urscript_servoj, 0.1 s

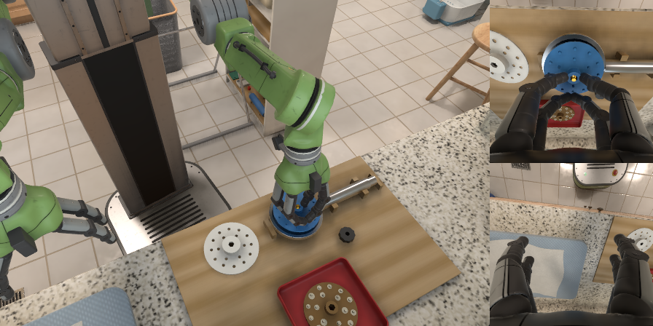R joints 9 -33 94 55 112 157 13, 441 -254 1043, 0 0 -100, 0 100 0, 126, tips 18 -74 147, 18 74 147, -18 74 147, -18 -74 147. L joints -7 -16 70 48 34 -108 -56, 546 139 930, 21 -2 -98, 14 99 1, 14, tips 18 19 146, 18 -12 146, -18 -6 145, -18 6 145. Torso joints 799. Camera 759 -141 1531, -50 34 -80, 56 83 1
servoj([0.1550, -0.5710, 1.6336, 0.9622, 1.9610, 2.7354, 0.2354]) # right
rq_move(0) # right
set_thumb([0.018, -0.074, 0.147]) # right
set_index([0.018, 0.074, 0.147]) # right
set_middle([-0.018, 0.074, 0.147]) # right
set_ring([-0.018, -0.074, 0.147]) # right
servoj([-0.1282, -0.2844, 1.2136, 0.8395, 0.6014, -1.8921, -0.9827]) # left
rq_move(226) # left
set_thumb([0.018, 0.019, 0.146]) # left
set_index([0.018, -0.012, 0.146]) # left
set_middle([-0.018, -0.006, 0.145]) # left
set_ring([-0.018, 0.006, 0.145]) # left
set_torso([0.799])

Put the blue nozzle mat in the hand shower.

servoj([-0.1274, -0.2790, 1.1896, 0.8371, 0.5872, -1.8621, -0.9984]) # left
rq_move(255) # left
set_thumb([0.018, 0.012, 0.144]) # left
set_index([0.018, -0.002, 0.142]) # left
set_middle([-0.018, 0.003, 0.141]) # left
set_ring([-0.018, -0.003, 0.141]) # left
